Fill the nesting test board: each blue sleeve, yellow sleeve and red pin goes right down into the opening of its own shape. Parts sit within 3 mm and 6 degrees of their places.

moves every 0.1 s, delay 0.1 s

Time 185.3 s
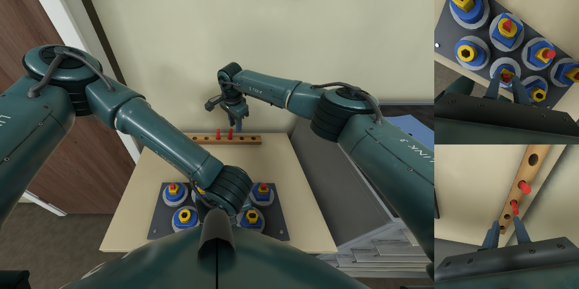C546 R516609375516598510443501582031e557547311 L500614293493598520595500531026e443531312 E500546

R493510509502492500500 L486467507499500500500e476476494
L474470513497500499500
L463479518496500499500
L454490522496500499500
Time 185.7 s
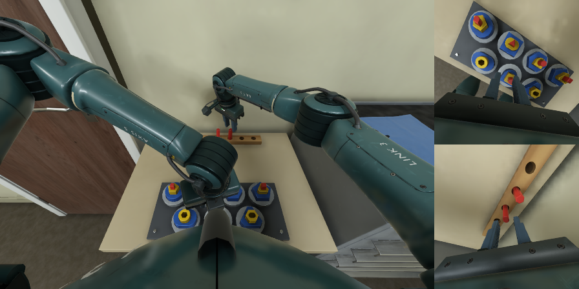C546 R513612378515598514434500575031e549549310 L492601297494598517595500531026e431522310 E500546

L449497524496500499500
L448500525495500499500
L448500525495500499500e446504469
L448500525496500499500e450505466
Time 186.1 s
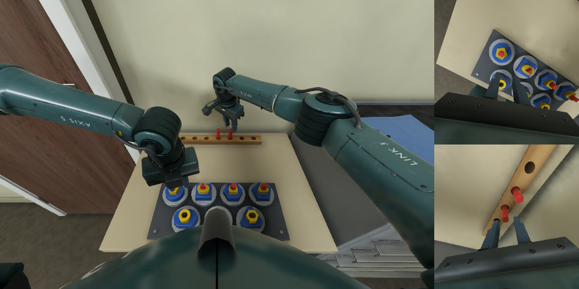C546 R513612379515598514435500576031e550549310 L471600308496599510595501531026e404523301 E500546

L448500525496500499500e457508466
L447500525495500499500e464508467
L451501524496500499500e473507472
L459504520497500499500e481507479
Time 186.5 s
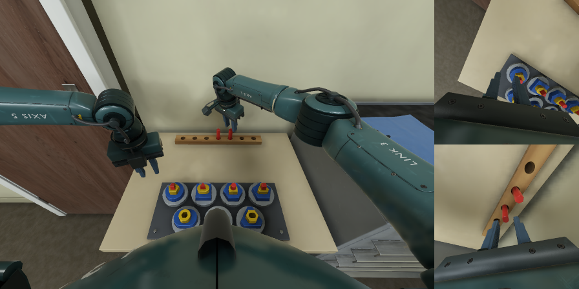C546 R513612379515598514435499576031e550549310 L449600318499600503595500531026e385526287 E500546

L469507515497500500500
L481509509
L492508504500500500500
hold
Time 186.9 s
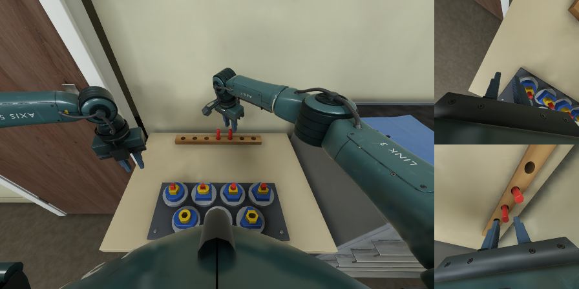C546 R513612379515598514435500576031e550549310 L438603324499600500595501531026e380529281 E500546

hold
L500500500
hold
R500504501
R499511501500501500500
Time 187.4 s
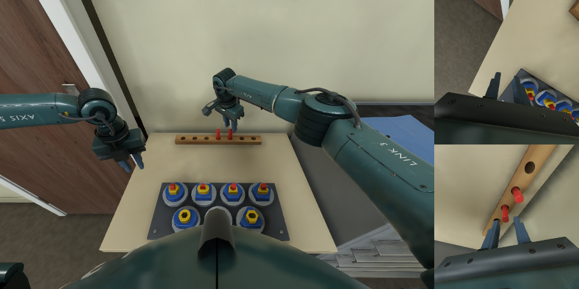C546 R513612379515598514435499576031e550549310 L437604324500600500595500531026e379529280 E500546

R499515500500502499500
R500513499
R500508500500501500469
hold
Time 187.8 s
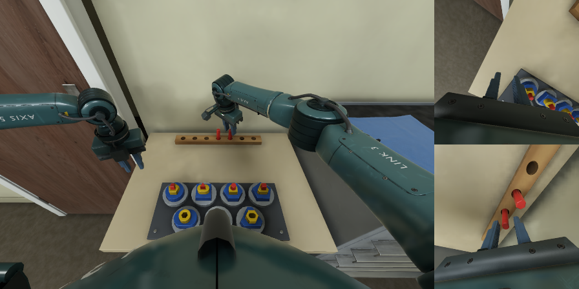C546 R513618378516598513436500577030e547551310 L437604324500600500595500531026e379529280 E500546

hold
hold
hold
hold
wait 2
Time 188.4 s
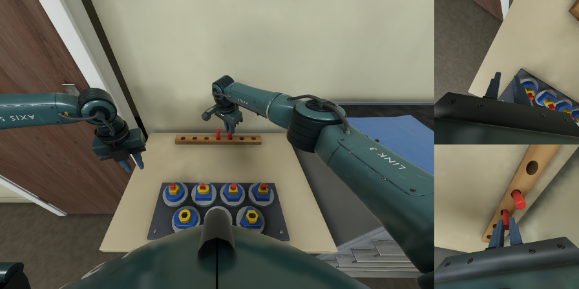C546 R513618379516598513436500577012e546552310 L437604324500600500595500531026e379529280 E500546

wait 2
R500498500
R500493500
R500484497
R501471491500502500500
R502464480500505500500
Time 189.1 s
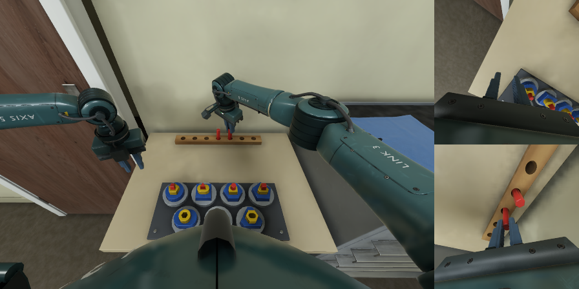C546 R513615378516598513436500577012e548550310 L437604324500600500595500531026e379529280 E500546

R504466466499508500500
R506475453499511500500
R507487445499513500500
R508496441499514500500
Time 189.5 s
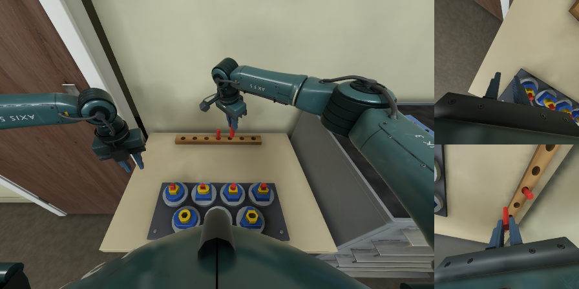C546 R514601365517598512445499583012e564543311 L437604324500600500595500531026e379529280 E500546

R508500440499514500500
R507501440499514500500
R506501440499515500500
R507501440498515500500
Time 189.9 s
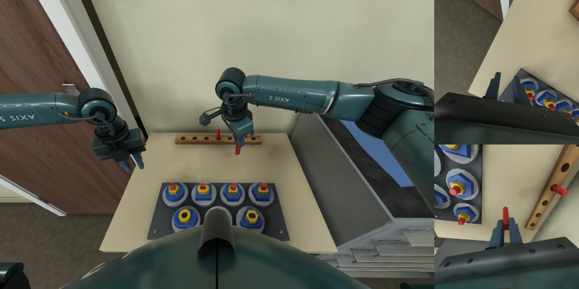C546 R517599340519598509463498593012e578543308 L437604324500600500595500531026e379529280 E500546

R507501440499514500500e515495495
R507501440499514499500e513492496
R507500440499515499500e509496497
R506502444499514500500e505492498 Le500501500
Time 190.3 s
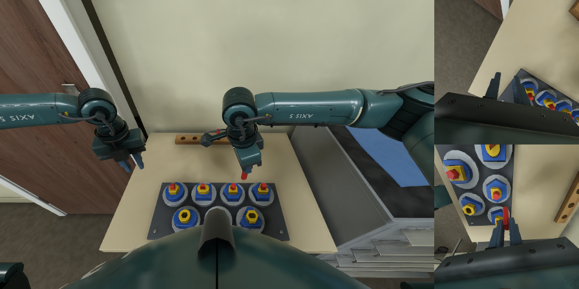C546 R520599315520598505483498598012e585542305 L437604324500600500595500531026e379530280 E500546

R506505452499512500500e502490499
R504506463499509500500
R502508477499506500500
R501508490
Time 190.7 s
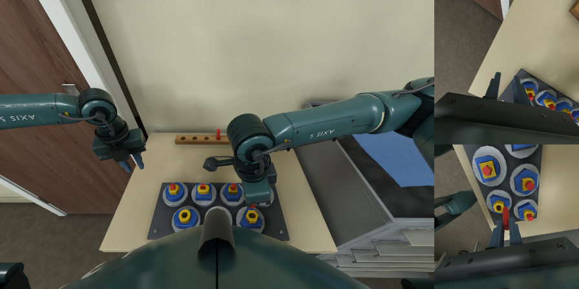C546 R523601295520598501500499600012e586540305 L437604324500600500595500531026e379530280 E500546

R500505497
hold
hold
hold
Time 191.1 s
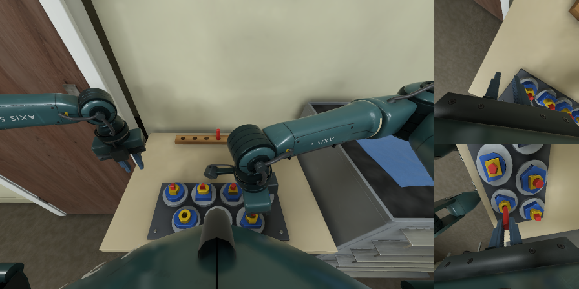C546 R523603292520598500502500600012e586541305 L437604324500600500595500531026e379530280 E500546

hold
R501502499
R501504499500500501500
R500505499
R500505500
R500506500
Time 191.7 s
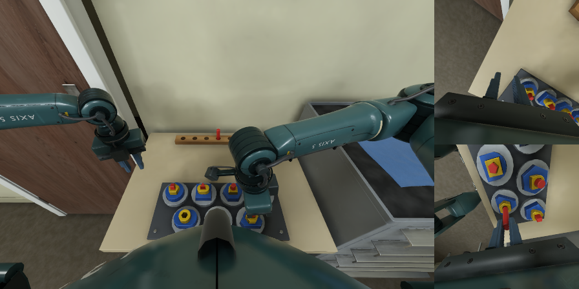C546 R523604292520598500502500600012e587542305 L437604324500600500595500531026e379530280 E500546

R500505500
hold
hold
hold
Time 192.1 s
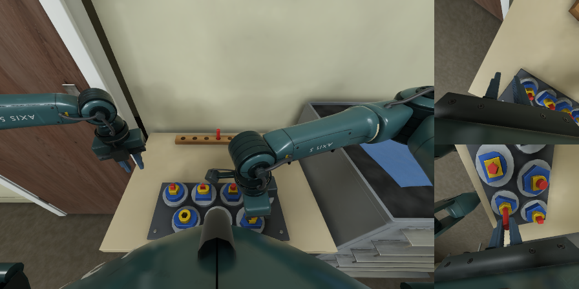C546 R523606292520598500502500600012e587543305 L437604324500600500595500531026e379530280 E500546

R500509500
R500518500
R500520500
R500517501
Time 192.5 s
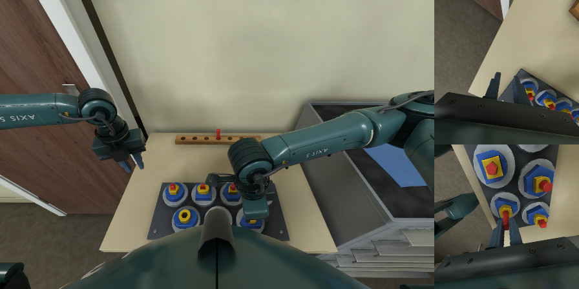C546 R523610292520598500502500600012e586546305 L437604324500600500595500531026e379530280 E500546

R500514500
R500511500
R500506500
R500502500500500500514
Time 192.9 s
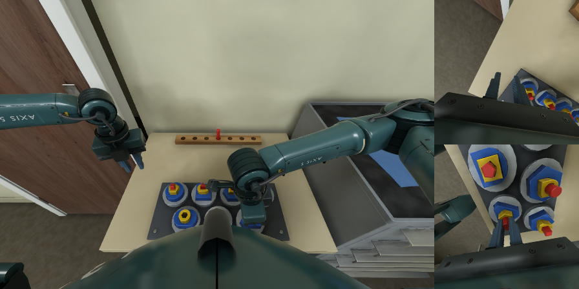C546 R523616292520598500502500600012e586549304 L437604324500600500595500531026e379530280 E500546

R500501500500500500512
hold
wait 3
R500500500
R500495500
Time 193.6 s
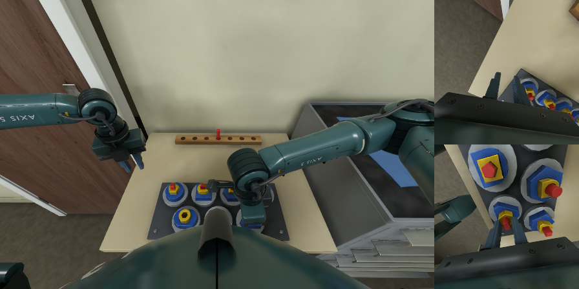C546 R523616292520598500502500600024e586549305 L437604324500600500595500531026e379530280 E500546

R500489502
R498481508500502501500
R495479517500503502500
R491485531500505504500
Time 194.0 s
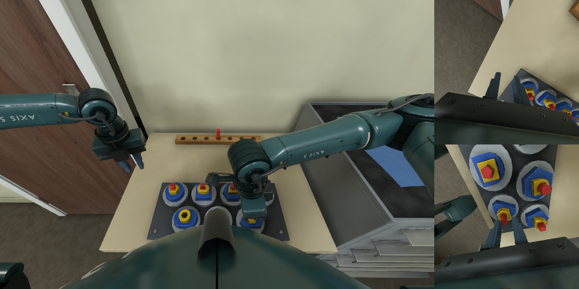C546 R522611294518598500504500600024e587547305 L437604324500600500595500531026e379530280 E500546

R488494544500508506506
R486499553500509508500
R484501557501510508500
R484501557502510508500
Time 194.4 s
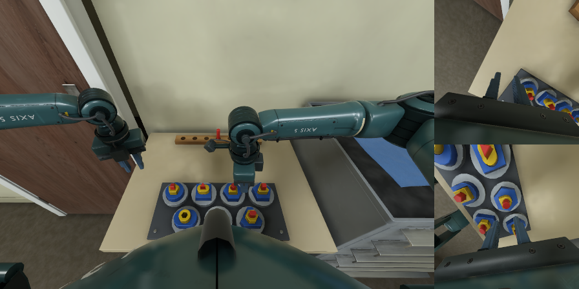C546 R517608313509600498515501599030e587545304 L437604324500600500595500531026e379530280 E500546

R484501557503510508500
R483500559503510508500
R483500559503510508500
R483500558504510508500
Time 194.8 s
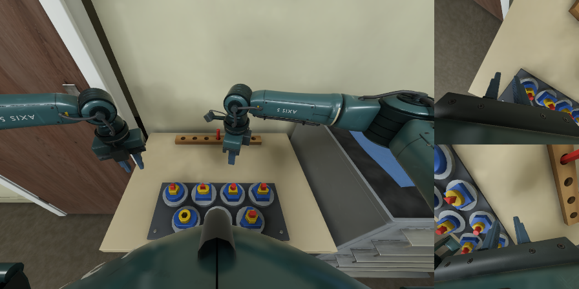C546 R510608338498600500530501595030e582547306 L437604324500600500595500531026e379530280 E500546

R484501558504510508500
R484500559504510508500
R484501557504509507500
R485503551505508506500
